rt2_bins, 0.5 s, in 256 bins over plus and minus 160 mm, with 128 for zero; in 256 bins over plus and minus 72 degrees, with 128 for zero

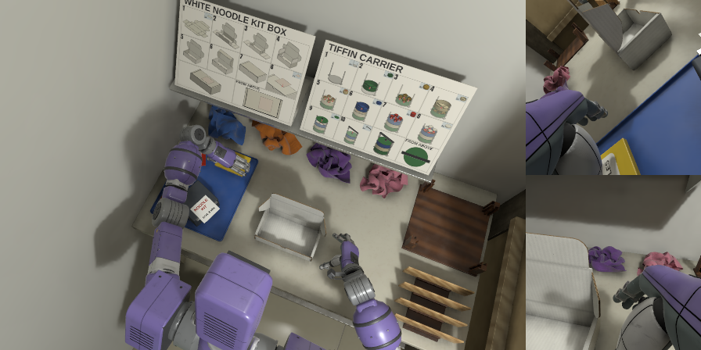R 457 -158 960, 2 50 -86, 100 -3 0, 96, tips 15 -10 124, 21 103 125, 4 104 125, -12 104 122. L 618 311 866, 15 0 -99, -4 100 -1, 96, tips 15 30 113, 20 -120 117, 4 -124 114, -12 -123 111. Base. Camera 88 -100 2332, 35 17 -92, 43 -90 -1

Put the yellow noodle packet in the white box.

0 128 128 128 128 128 128 0 128 128 128 128 128 128 128 128 128 128 128 128 145 132 130 128 116 127 0 128 128 128 128 126 127 128 128 128 128 127 127 128 128 128
